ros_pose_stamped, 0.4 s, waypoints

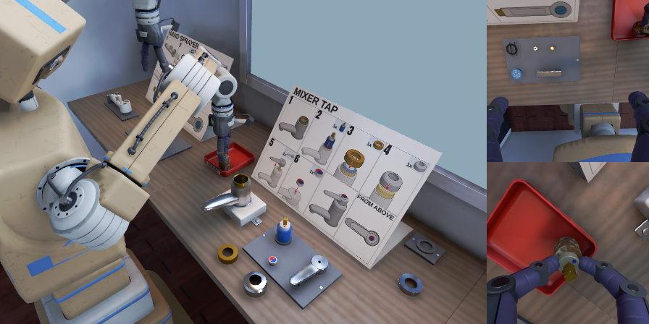R 464 -55 60, 0 0 -100, -76 -65 0, 18, tips 0 -16 145, 0 19 147. L 382 149 270, 0 0 -100, 0 -100 0, 126, tips 0 75 146, 0 -74 147. Base. Camera -17 -727 677, 50 61 -62, 77 -64 0
right_pose: {position: {x: 0.4639, y: -0.0548, z: 0.0602}, orientation: {x: -0.907, y: 0.420, z: -0.001, w: 0.000}}
right_gripper: {position: 0.0184}
right_thumb: {thumb_x: 0.0000, thumb_y: -0.0164, thumb_z: 0.1451}
right_index: {index_x: 0.0000, index_y: 0.0186, index_z: 0.1467}
left_pose: {position: {x: 0.3817, y: 0.1490, z: 0.2705}, orientation: {x: 1.000, y: 0.000, z: -0.001, w: 0.000}}
left_gripper: {position: 0.1261}
left_thumb: {thumb_x: 0.0000, thumb_y: 0.0746, thumb_z: 0.1460}
left_index: {index_x: 0.0000, index_y: -0.0741, index_z: 0.1465}
base: {forward: 0.0000, left: 0.0000, turn_left: 0.000}

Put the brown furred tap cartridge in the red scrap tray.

right_pose: {position: {x: 0.4646, y: -0.0555, z: 0.0601}, orientation: {x: -0.907, y: 0.420, z: 0.000, w: -0.001}}
right_gripper: {position: 0.0252}
right_thumb: {thumb_x: 0.0000, thumb_y: -0.0208, thumb_z: 0.1454}
right_index: {index_x: 0.0000, index_y: 0.0229, index_z: 0.1469}
left_pose: {position: {x: 0.3822, y: 0.1488, z: 0.2704}, orientation: {x: 1.000, y: 0.000, z: -0.001, w: 0.000}}
base: {forward: 0.0002, left: 0.0002, turn_left: 0.000}
